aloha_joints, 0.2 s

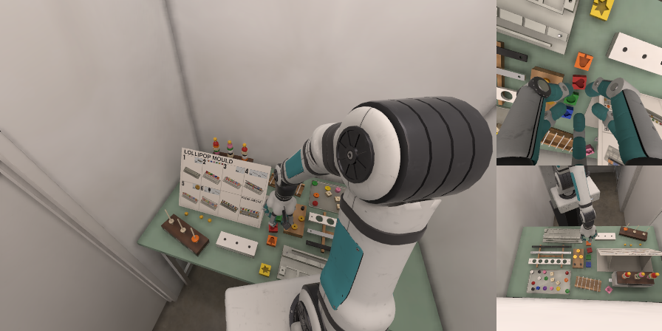R joints 0 9 138 1 33 -30, 408 3 170, 0 1 -100, 88 47 1, 38, tips 0 -27 147, 25 -8 146, 16 22 146, -16 22 147, -26 -9 147. Torso joints 780. Base. Camera 21 176 878, 69 -10 -72, -14 -99 0
[0.002, 0.157, 2.410, 0.022, 0.571, -0.516, 0.24, 0.000, -0.027, 0.147, 0.025, -0.008, 0.146, 0.016, 0.022, 0.146, -0.016, 0.022, 0.147, -0.026, -0.009, 0.147, 0.780, 0.000, 0.000, 0.000]

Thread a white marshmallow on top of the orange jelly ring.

[0.142, 0.215, 2.358, 0.004, 0.563, -0.639, 0.24, 0.000, -0.027, 0.147, 0.025, -0.008, 0.146, 0.016, 0.021, 0.146, -0.016, 0.021, 0.147, -0.026, -0.009, 0.147, 0.780, 0.000, 0.000, 0.000]
